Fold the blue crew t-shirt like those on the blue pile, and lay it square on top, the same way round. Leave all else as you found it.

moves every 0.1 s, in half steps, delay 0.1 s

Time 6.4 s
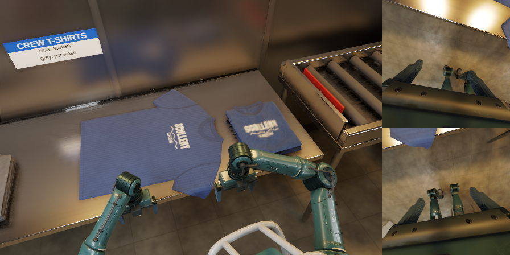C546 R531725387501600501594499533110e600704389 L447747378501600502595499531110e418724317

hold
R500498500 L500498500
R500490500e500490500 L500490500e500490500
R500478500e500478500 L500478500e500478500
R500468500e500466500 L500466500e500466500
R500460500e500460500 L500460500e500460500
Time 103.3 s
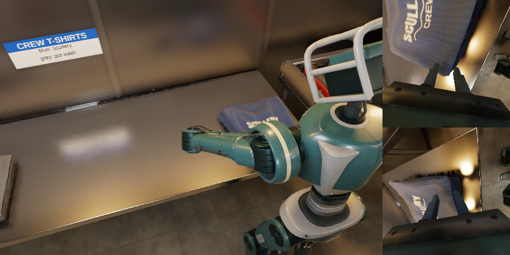C546 R615755478488589545523547415036e673679499 L565756463490588546521547414036e497701430

R502466489479500494500 L500464490477500494500e492466512
R503474493483500495500 L501470492483500497500e495478507
Le498492502
hold
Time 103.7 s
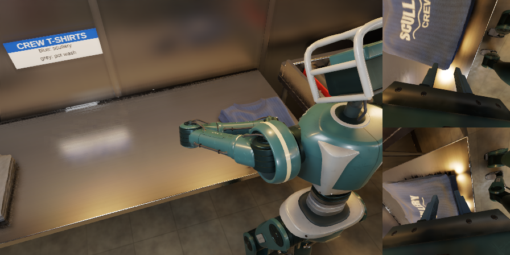C546 R616749476492595531525532409040e677671499 L565750461493595531522532408040e496695432

hold
R500498500500500500505 L500498502
R501488504498500500500 L499490504498500498500
R501476508 L498478509
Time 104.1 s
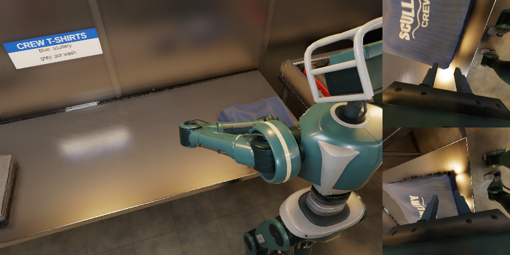C546 R616748476493595531525532408044e677671499 L565749461493595531522532408040e496695432

R501462514496500501500 L495466515496500499500
R504450520494500499506 L492456522492500499500
R505440526493500497500 L487450527489498498500
R505436528491500498504 L483446530489498498500
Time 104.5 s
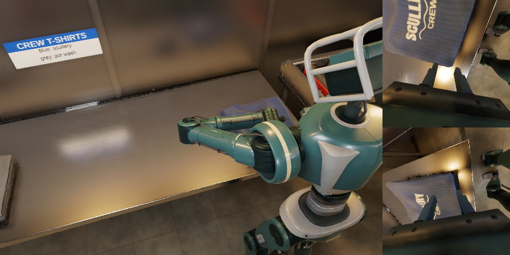C546 R616741479493596528525529408051e682665498 L564743464494596527523528407040e495691433

R507438529492500499500 L481444530491500498500
R510442531492500499505 L483446532491500498500
R511446537494500499500e540464476 L486452533489500498500
R512448541493500497504 L488458535489500498500
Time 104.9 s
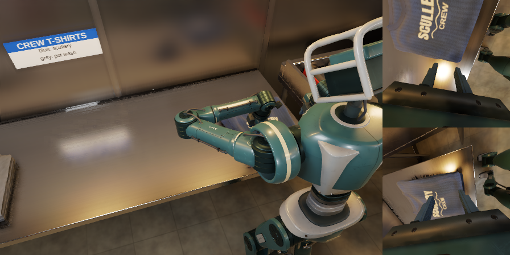C546 R618728485493597522525523406060e692656494 L560731470496598520524521405040e493684434

R516452542493500497500 L488460535491500498500
R518454543493500497504 L488460533492500499500
R520456545494500499500 L486462537491500498500
R522458545494500499504 L487466541491500498500
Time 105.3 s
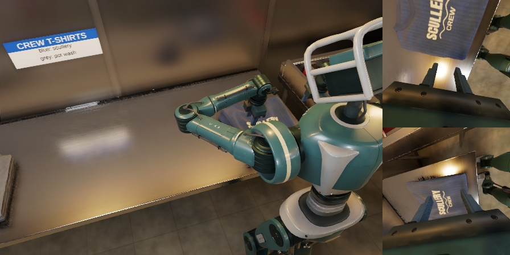C546 R621717494495598517526518405068e699651489 L558722477497599513524514404040e494678437

R523460547493500497500 L486470543491500498500
R524462551495500497504 L484470546491500498500
R528464554495500497500 L482472546491500498500
R531468555493500497500 L482474548493500497500
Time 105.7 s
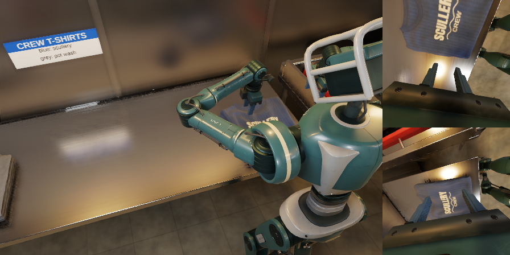C546 R626708504496599513526513404076e704650485 L555715487499600506524506403040e496675440

R530472553494500499503 L482480546493500497500
R527478550496500499504 L483486542494500499500
R522482541498500498500 L490490532496500499500
R515488528 L496494523498500498500
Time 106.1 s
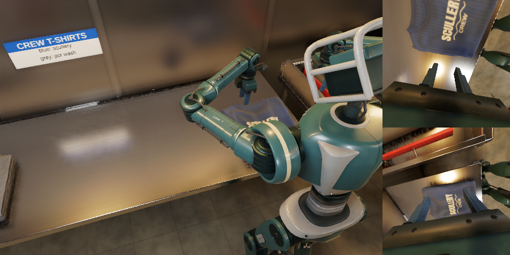C546 R632702515497600508526509404080e706650484 L551711496501600501524500403040e499672443

R507494515500500498500e500490498
hold
L500500500
hold
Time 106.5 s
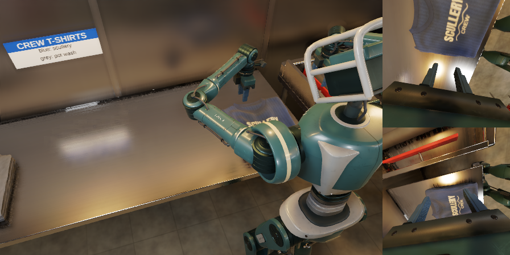C546 R634701519498600507526508404080e706649483 L550710499502600499524499403040e501672445

hold
R500510500e502510500 L500510500e500500500
R500524500e502526500 L500524500e500516500
R500540500e502540500 L500540500e500536500
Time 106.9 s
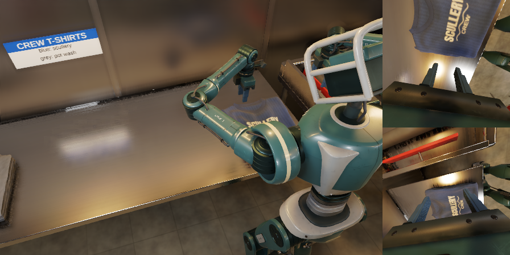C546 R634702519498600507526508404080e706649483 L550711499502600500524499403040e501672445

R500552500e502546500 L500552500e500548500
R500552500e502546500 L500552500e500548500
R500544500e502544500 L500544500e500544500
R500542500e500542500 L500540500e500542502
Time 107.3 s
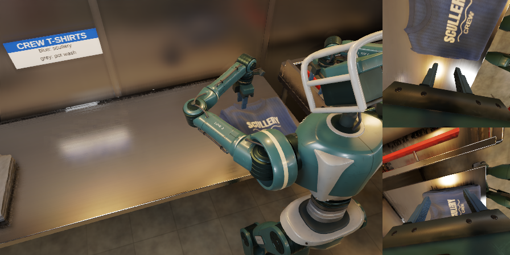C546 R634713519498600507526508404080e706658484 L550722499502600500524499403040e501681445

R500542500e500542500 L500542500e500542502
R500534500e500540500 L500536500e502538502
R500518500e500528498 L500520500e502526502
hold
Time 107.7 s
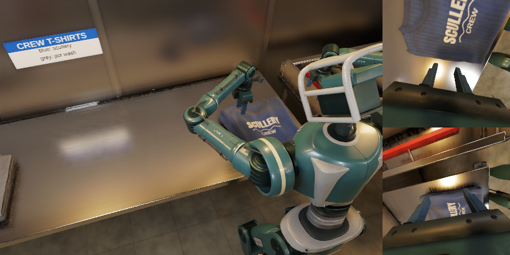C546 R634721519498600507526508404080e706667484 L550730499502600500524499403040e501689445

R500500500
hold
hold
L500502500498498500504
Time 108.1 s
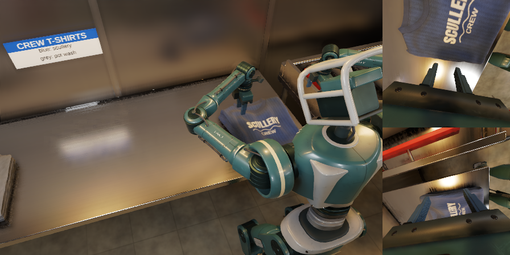C546 R634721519498600507526508404080e706669483 L550730499502600500524499403040e501691445

L498500500498494498500
L498500500499490496503
L494500503499484494500
L492500503499478492500
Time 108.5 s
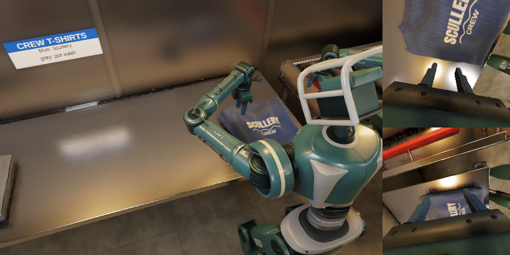C546 R634721519498600507526508404080e706669483 L550730499504600499529498404043e501691445

L491500506498474490500
L493502505498472488505
L493502505498472488500
L491502506498472488507
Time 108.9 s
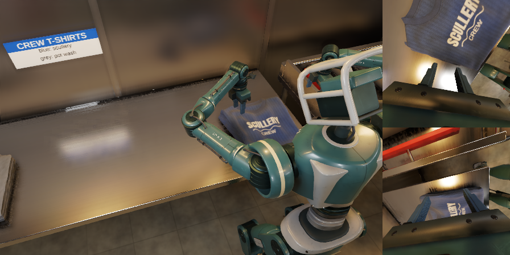C546 R634721519498600507526508404080e706669483 L548730500511599499547493412043e499692443

L489502506498470488500
L489502508498470488510
L491502508498472488500
L491502506498472488500
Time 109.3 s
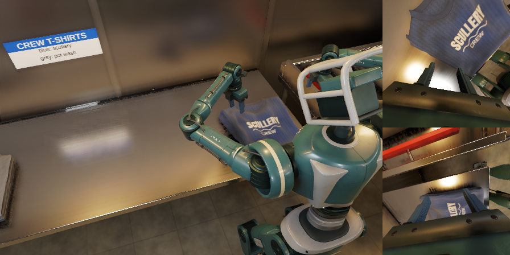C546 R634721519498600507526508404080e706669483 L546730502520598500564487424053e497695441

L491502506498470488500
L491502508498470488505
L491502508498472488500
L490502510498472488500
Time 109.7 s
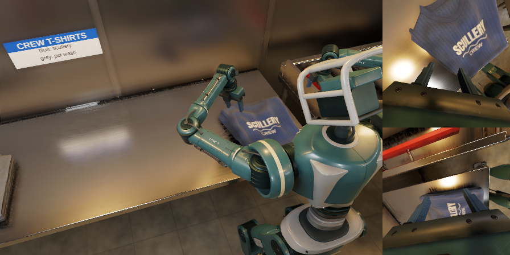C546 R634721519498600507526508404080e706669483 L544731503528596504577480440058e495697438

L489504508498472490500e490502488
L491506508498470490505
L491504508498470488500
L491504508498472488500
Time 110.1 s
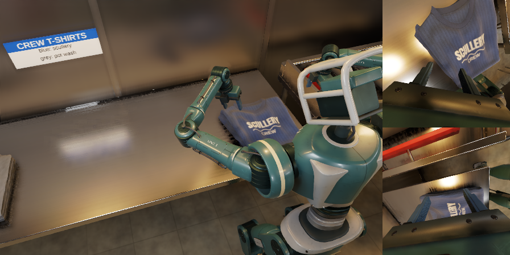C546 R634721519498600507526508404080e706669483 L542732505534594509587473458063e492698435

L490504510498472488500
L490504512498470488505
L490504512498470488500
L492502510498472488500
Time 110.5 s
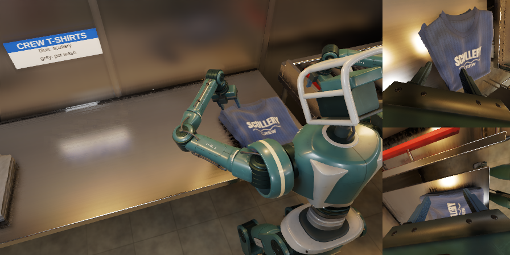C546 R634721519498600507526508404080e706669483 L540732507540590516591464478068e491700433

L490502510498472488503
L490504510498472488505
L490504510498472490500
L490504512498470490503
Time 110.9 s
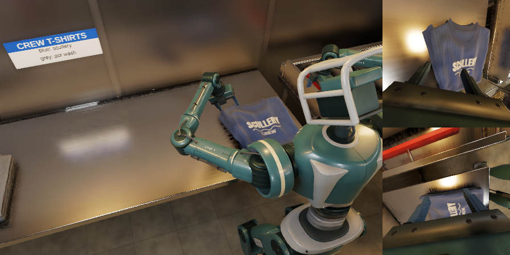C546 R634721519498600507526508404080e706669483 L538733509543587523590456498073e489702430

L490506512498470488500
L490508514500470488500
L490508512500472488500e491504483
L488508510498472488505
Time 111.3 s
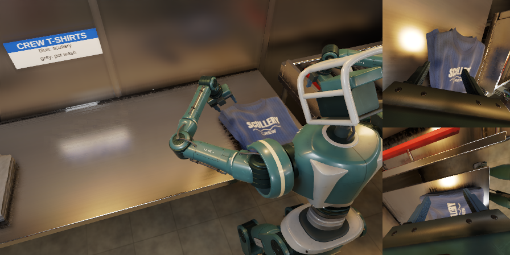C546 R634721519498600507526508404080e706669483 L536734512544584532584449518076e488704427

L488506512498472488500
L490506512498470488500
L490506512498470488500
L490506512498472490505
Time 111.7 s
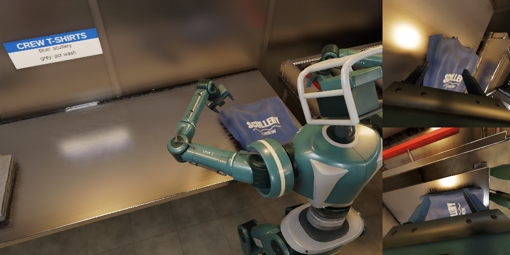C546 R634721519498600507526508404080e706669483 L534736514544581540573442536081e486705424

L490506514498472490500
L490506512498472488500
L488508510498470488500
L488508510498472488505
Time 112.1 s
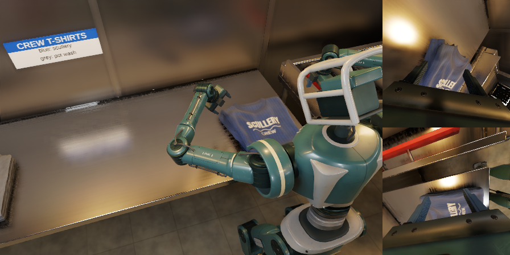C546 R634721519498600507526508404080e706669483 L532737517541578547559438551086e486707422

L488508512502480487500
L488508512507488484504
L490510512515500481500
L494512511519508480503
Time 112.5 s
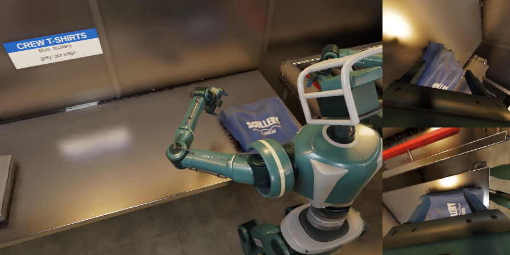C546 R634721519498600507526508404080e706669483 L529739519543572555545431556095e485709420

L496514511521512480500
L496516511521512480504
L494518513521512480500
L494520513521512480503
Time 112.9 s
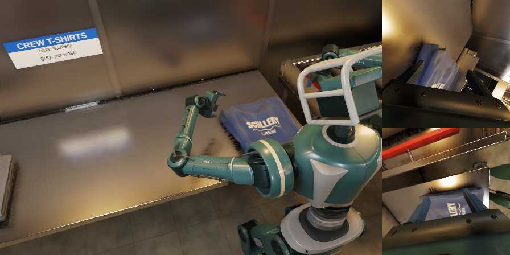C546 R634721519498600507526508404080e706669483 L528742522557556560538417541102e486716416

L496522513521512480500
L496524511521512480503
L494524511521510482500
L494524511517508483500
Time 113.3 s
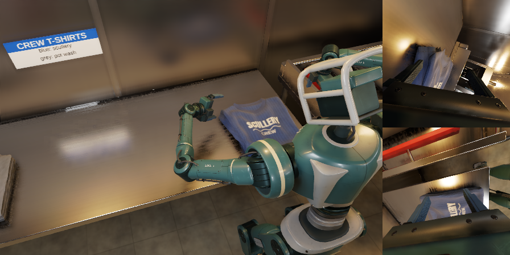C546 R634721519498600507526508404080e706669483 L527747524570537561528407525108e491725416

L496518509514508487500
L497512507511506492500
L499506504
hold
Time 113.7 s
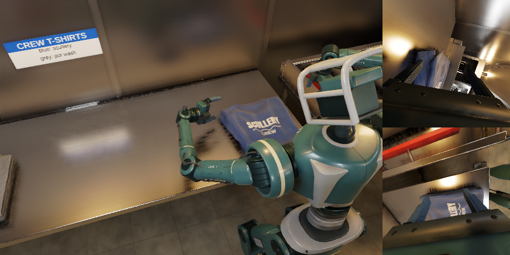C546 R634721519498600507526508404080e706669483 L526750526575525561521403514108e497731420

L500500500500500500500
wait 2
L502500502
L506502501
L509502502
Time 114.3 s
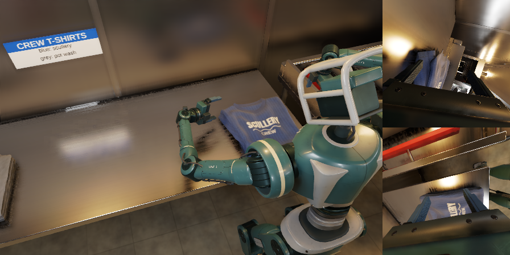C546 R634721519498600507526508404080e706669483 L526750527575525561520403514108e497731420

L509504504
L509502504
L509502502
L511502502
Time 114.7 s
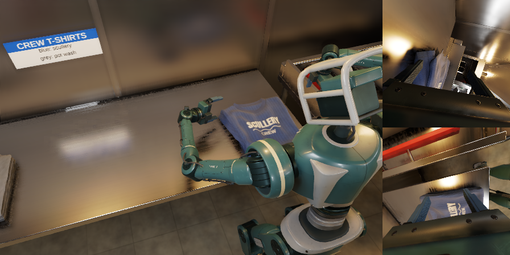C546 R634721519498600507526508404080e706669483 L528751527575525561521403514108e498732420

L509504502e498496502
L509504502
L507504503
L511504502
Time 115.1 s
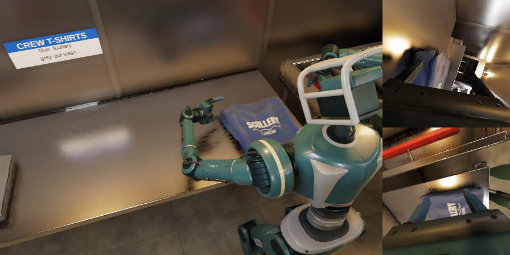C546 R634721519498600507526508404080e706669483 L530752528575525561521403514108e498731421

L511502502
L511502502
L511502502
L511504502
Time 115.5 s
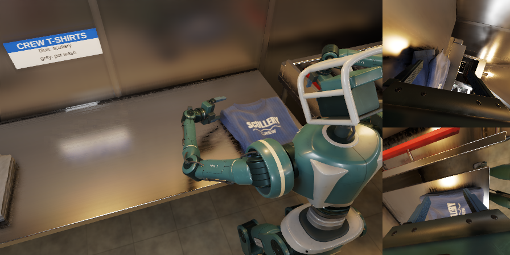C546 R634721519498600507526508404080e706669483 L532752528575525561520403514108e499732421

L511502502
L509502502
L509500502
L509500502
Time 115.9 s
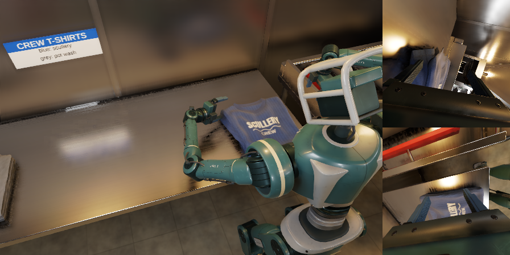C546 R634721519498600507526508404080e706669483 L534753529575525561520403514108e499733421

L513500502
L513500502
L511500504
L509498504
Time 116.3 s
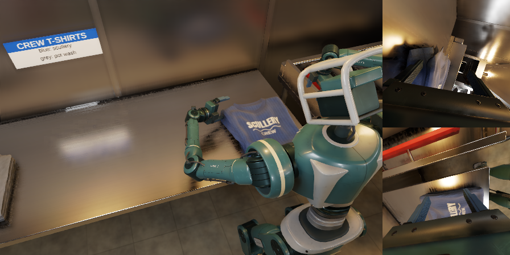C546 R634721519498600507526508404080e706669483 L537753529575525561520403515108e500733422

L509498504
L511498502
L511496502
L509494502
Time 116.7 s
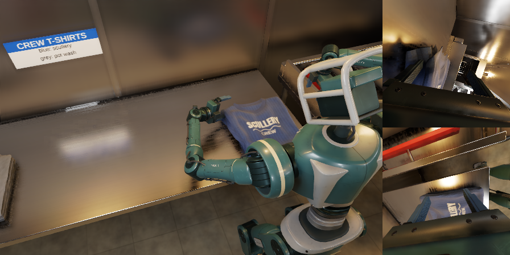C546 R634721519498600507526508404080e706669483 L539752530575525561521403514108e500733422

L509494504
L507494505
L509494504
L509494502
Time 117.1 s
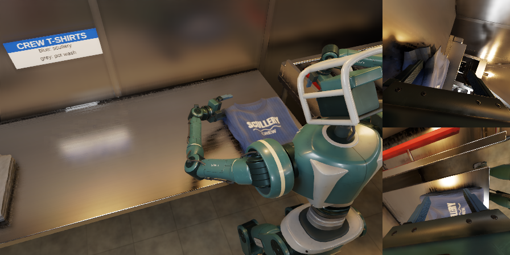C546 R634721519498600507526508404080e706669483 L540751531575525561521403514109e501733423

L509494502
L507494503
L509496504
L511498504
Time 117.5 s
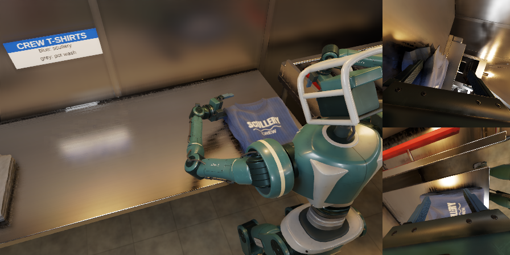C546 R634721519498600507526508404080e706669483 L542750531575525561521403515109e501733423

L511500502
L511500502
L511500502
L511500504
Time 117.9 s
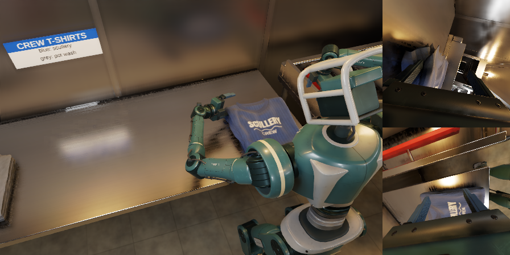C546 R634721519498600507526508404080e706669483 L544750532575525561521403514108e501733424

L509500502
hold
hold
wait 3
R497506507
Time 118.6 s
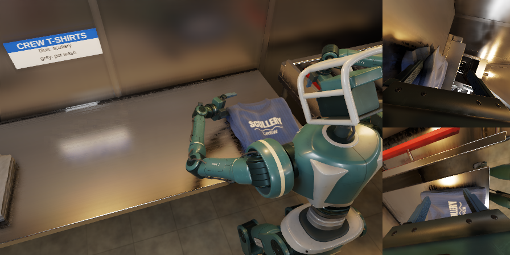C546 R634721519498600507526508404080e706669483 L545750532575525561521403514108e502733425

R495512515498500500497 L500498500
R493518526498502500507
R489524530498502500500 L500496500
R488530535498502498500
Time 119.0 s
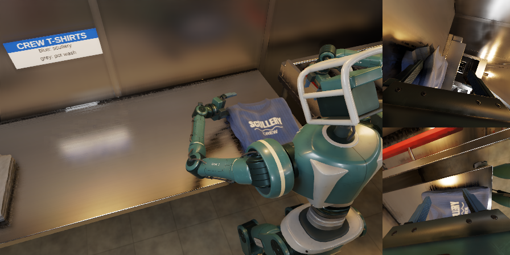C546 R633724523498600506526507404077e704669485 L545750532575525561521403514109e502733425

R486534537498502498495
R486536537498502498500 L500498500
R486536533498502500496
R487538531498502500500
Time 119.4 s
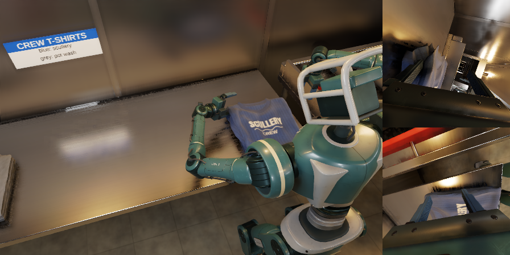C546 R630731530499600504525504403070e698671489 L545749532575525561521403514109e502733424

R491540530498502498497
R493540530498502498500 L500498500
R495540527498502500500
R496540523496502501500
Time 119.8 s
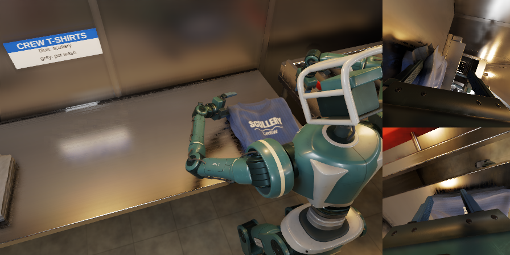C546 R628739537500600502523502403067e693675493 L545749532575525561521403514109e502733424

R493540520496502499495 L500498498
R491542516498502498500 L500496500
R492542514
R494542511500502500500 L500498500
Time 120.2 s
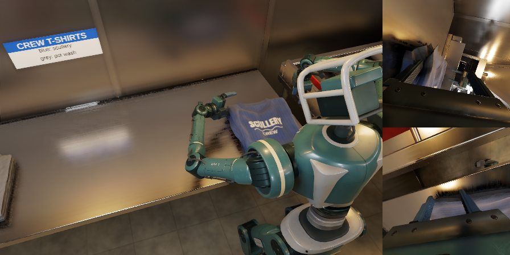C546 R627748541501600499522499402062e688679496 L545748532575525561521403514109e501733424

R496544509 L500498500
R495546507
R498548509e489518504
R499550508e487514505
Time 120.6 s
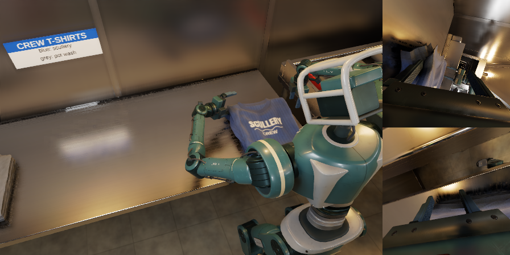C546 R626758543500600499521499402062e685683497 L545748532575525561521403514109e501732424

R501548508500500500503 L500498500
R499546506
R499544504500500500496 L500498502
R498534502 L502498502
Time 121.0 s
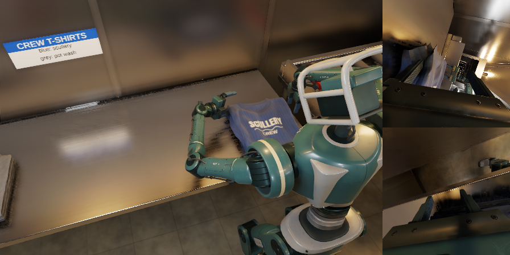C546 R626768544500600499521498402064e682687498 L545748532575525561521403514109e501732424

R498524500
R498514500
hold
hold
